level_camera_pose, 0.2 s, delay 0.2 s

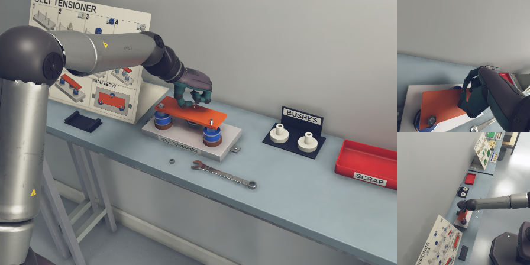R -49 682 924, -1 100 -1, 90 1 44, 2, tips 17 34 106, 20 58 107, 7 43 70, -10 40 62, -21 40 56. Base. Camera 1641, -4 64 77, 100 6 0
R488671481499600499590501544002t500500500i500500500m500500500r500500500l500500500 B500500500

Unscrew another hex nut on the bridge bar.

R488671481500600499524501597000t502510495i501490495m500500495r500500496l500500497
